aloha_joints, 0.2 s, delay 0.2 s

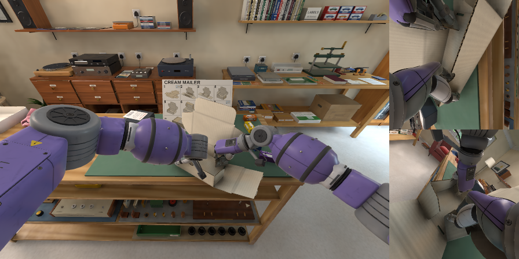R joints 72 39 -60 82 85 -51 -52, 561 -109 886, 21 5 -98, 25 96 11, 0, tips 28 51 121, 17 53 124, 6 45 62, -10 44 56. L joints 105 12 -115 83 46 -73 35, 560 68 880, 13 69 -71, -79 51 35, 17, tips 16 -37 124, 15 -94 126, 6 -43 74, -10 -40 66. Torso joints 470. Base. Head 0 38. Camera 151 -1 1371, 79 0 -61, 0 -100 0
[1.839, 0.212, -2.008, 1.451, 0.807, -1.271, 0.618, 0.17, 0.016, -0.037, 0.124, 0.015, -0.094, 0.126, 0.006, -0.043, 0.074, -0.010, -0.040, 0.066, 1.259, 0.678, -1.040, 1.430, 1.487, -0.894, -0.913, 0.00, 0.028, 0.051, 0.121, 0.017, 0.053, 0.124, 0.006, 0.045, 0.062, -0.010, 0.044, 0.056, 0.470, 0.000, 0.000, 0.000, 0.001, 0.664]

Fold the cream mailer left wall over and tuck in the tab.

[1.832, 0.208, -2.014, 1.425, 0.817, -1.278, 0.609, 0.31, 0.014, -0.019, 0.124, 0.015, -0.086, 0.127, 0.006, -0.044, 0.074, -0.010, -0.041, 0.066, 1.251, 0.669, -1.042, 1.414, 1.490, -0.888, -0.928, 0.00, 0.021, 0.082, 0.101, 0.026, 0.016, 0.099, 0.006, 0.045, 0.062, -0.010, 0.044, 0.056, 0.469, 0.000, 0.000, 0.000, -0.001, 0.664]
